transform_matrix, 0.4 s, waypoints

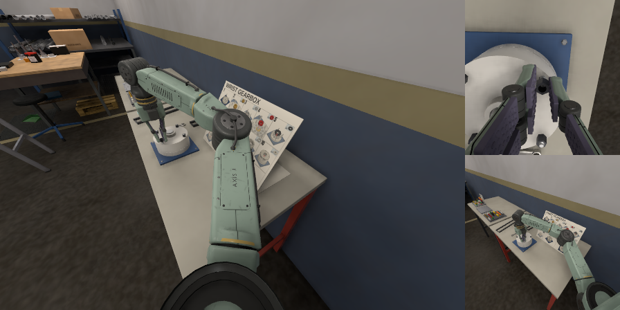R 805 208 112, 0 0 -100, -44 90 0, 12. Base. Head -8 42. Camera 239 -12 490, 73 -10 -67, -14 -99 0
matrix: -0.896 -0.444 0.003 0.805 -0.444 0.896 0.003 0.208 -0.004 0.002 -1.000 0.112; gripper: 0.012
base: 0.000 0.000 0.000
head: -0.140 0.735

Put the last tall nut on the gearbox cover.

matrix: -0.896 -0.443 0.001 0.807 -0.443 0.896 0.002 0.208 -0.002 0.001 -1.000 0.104; gripper: 0.000
